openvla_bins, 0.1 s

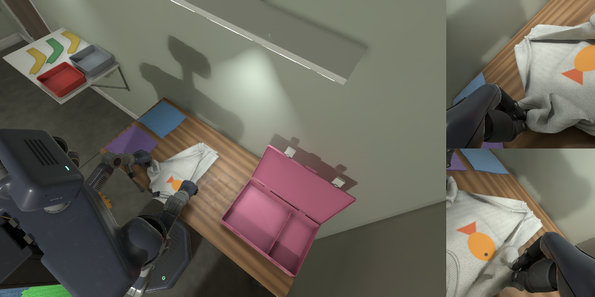R -182 222 1098, -5 47 88, 28 -84 46, 0, tips 16 40 125, 20 54 126, 4 49 127, -13 47 122, -28 49 109. L -411 94 1201, -3 47 88, -74 58 -34, 0, tips 12 -44 124, 22 -52 126, 2 -49 125, -13 -47 122, -28 -49 109. Base. Camera 1161, 6 -49 -87

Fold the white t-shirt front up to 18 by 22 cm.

137 135 127 128 130 132 0 128 128 128 128 128 128 128 128 128 128 128 128 128 128 128 128 128 128 128 128 128 0 128 128 128 128 128 128 128 128 128 128 128 128 128 128 128 128 128 128
